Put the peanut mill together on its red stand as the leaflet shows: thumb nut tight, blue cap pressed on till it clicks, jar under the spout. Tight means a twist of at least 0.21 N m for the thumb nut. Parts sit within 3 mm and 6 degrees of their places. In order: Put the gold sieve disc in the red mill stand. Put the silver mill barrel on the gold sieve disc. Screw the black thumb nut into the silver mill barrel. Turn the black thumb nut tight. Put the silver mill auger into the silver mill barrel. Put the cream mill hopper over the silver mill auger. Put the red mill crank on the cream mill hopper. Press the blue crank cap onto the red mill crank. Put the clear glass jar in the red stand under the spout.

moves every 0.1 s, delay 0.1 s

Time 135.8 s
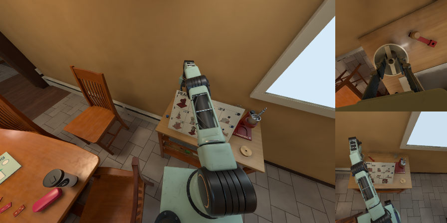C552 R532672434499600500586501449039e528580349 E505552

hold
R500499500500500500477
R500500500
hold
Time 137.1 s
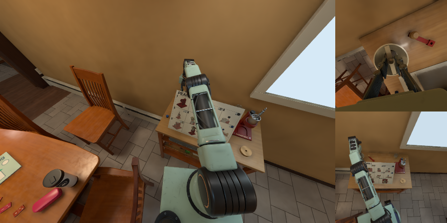C552 R532669434500600500586500448025e528578349 E505552

R502463496
R503459494499501499500
R505458491499504499500
R508459487500506500500
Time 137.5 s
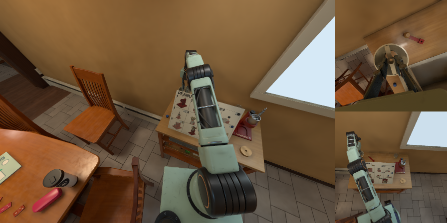C552 R534653432500600500585500447025e527566347 E505552

R512460485500508500500e497464486
R514460483499509500500e498467486
R515462483499510500500e500469485
R515463483500510500500
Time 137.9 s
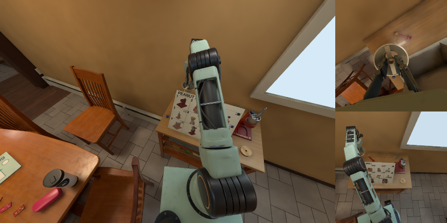C552 R540634424500600500576500435025e526547339 E505552

R515462482499510500500
R516461482499510500500
R518464482499511500500
R520468481499512500500
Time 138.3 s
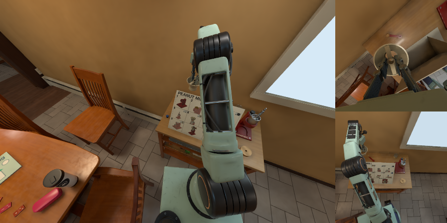C552 R546619417500600500567500426025e527537333 E505552

R525474479500513500500
R530479477500514500500
R533481477499515500500
R534483478499515500500
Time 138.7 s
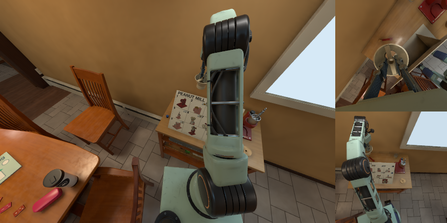C552 R557609408499600500551501414025e529528326 E505552

R534483477499515499500
R534482477500514499500
R534482477500515500500
R534483477500515500500
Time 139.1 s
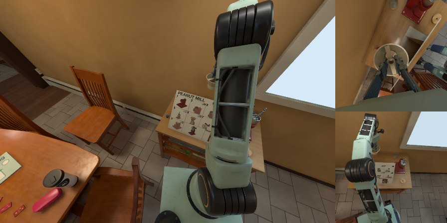C552 R572601398500600500530500405025e534522320 E505552

R534487477499514500500
R535491477499512500500
R537496477500512500500
R537499476500511500500
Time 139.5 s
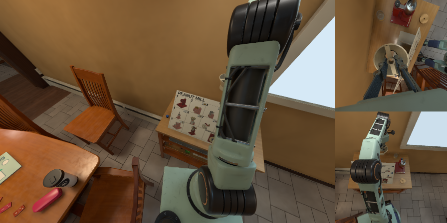C552 R589596386499600500507500400025e540518314 E505552

R536500475500510499500
R536500476500510499500
R537499476499511500500
R537499476499511500500
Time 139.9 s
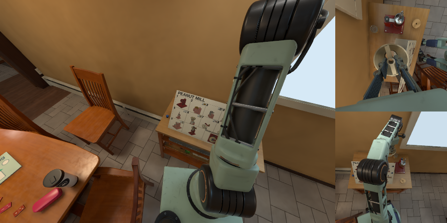C552 R603596377500600500494500400025e544517313 E505552

R537500476500511499500e512503500
R536500476500511499500
R536500477500510500500
R537500477500510500500
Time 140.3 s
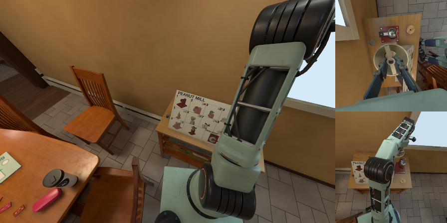C552 R619596366500600500477500403025e550518312 E505552

R536501477500510499500
R534504478500510499500
R525514484500507500500
R516523490500504500500
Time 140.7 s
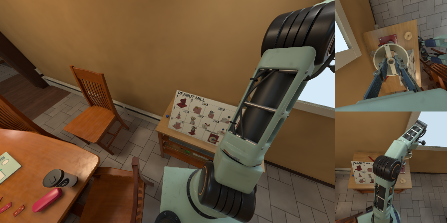C552 R634598357500600500463500407025e558520312 E505552

R507528496500502499500
R502527499
R500520500
R499513500
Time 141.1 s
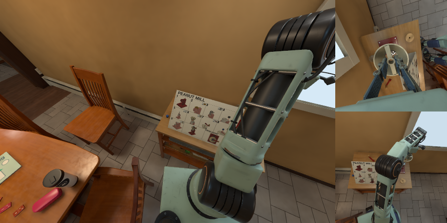C552 R637609355500600500461500408025e561523314 E505552

hold
R500501500
hold
hold
hold
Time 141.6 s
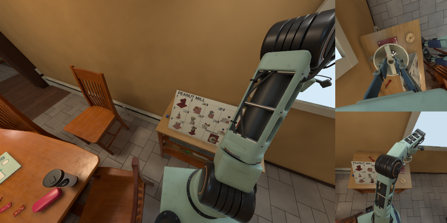C552 R637612355500600500461500408025e561524315 E505552

hold
R500501500
R500502500
R500504500500500501500
R500505500
R501505500
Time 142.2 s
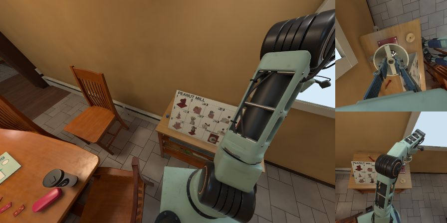C552 R637613355499600500461500408025e561524315 E505552

R500505500
R500505499
R500506500
R500506500
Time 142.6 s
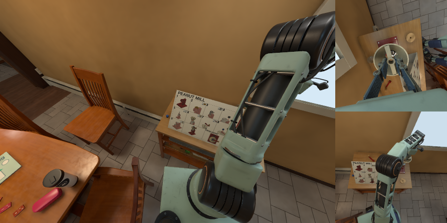C552 R637615355499600500461500408025e562525316 E505552

R500506500
R500505500
R500505500
R500505500
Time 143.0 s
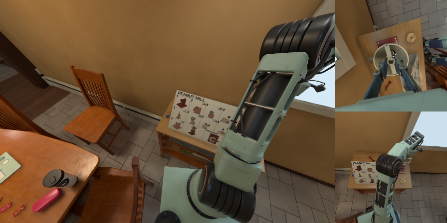C552 R637618355499600500461500408025e562525316 E505552

R500505500
R499505500
R500505500
R500505500
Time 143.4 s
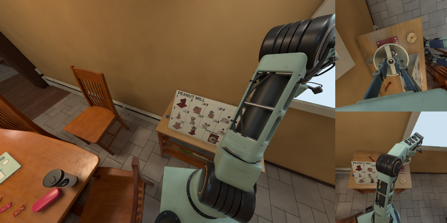C552 R637620355499600500461500408025e562526317 E505552

R500505499
R500506499
R500506500
R500505500
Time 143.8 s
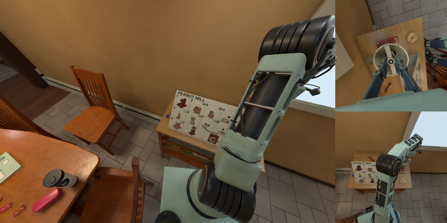C552 R637623355499600500461500408025e563527317 E505552

R500505500
R500506500
R500506500
R500505500
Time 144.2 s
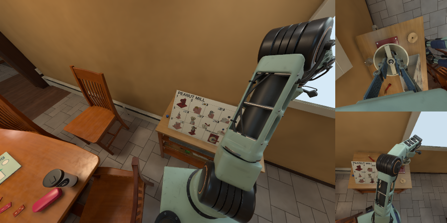C552 R637625355499600500461500408025e563527318 E505552

R500505500
R500505500
R500505500
R500505500
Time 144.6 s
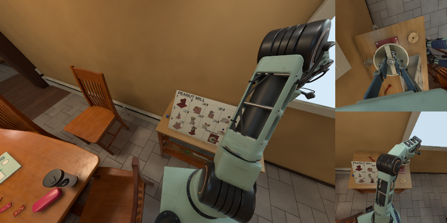C552 R637628355499600500461500408025e564528318 E505552

R499506500
R499506500
R500506500
R500500500
